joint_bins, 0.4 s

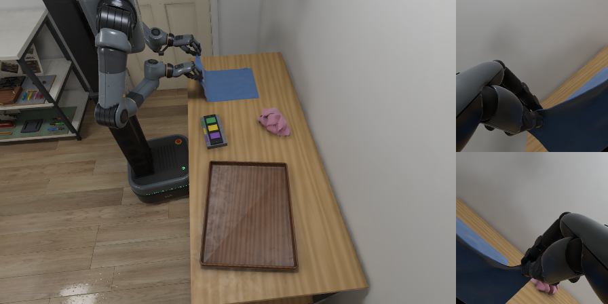R joints -22 41 -63 121 -82 -66 95, 329 -88 141, 61 -9 -79, 79 -1 61, 0, tips 17 42 124, 24 52 125, 6 48 125, -14 43 56. L joints -22 56 -51 124 -81 -43 105, 360 115 140, 61 -9 -79, -75 23 -61, 0, tips 17 -37 125, 24 -52 125, 6 -51 126, -14 -43 56. Torso joints 766. Base. Camera 209 -1118 953, 14 57 -81, 97 -25 -1

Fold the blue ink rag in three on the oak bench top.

125 128 115 106 109 119 154 1 128 128 128 128 128 128 128 128 128 128 128 128 121 131 118 110 94 119 163 0 128 128 128 128 128 128 128 128 128 128 128 128 128 128 128 128
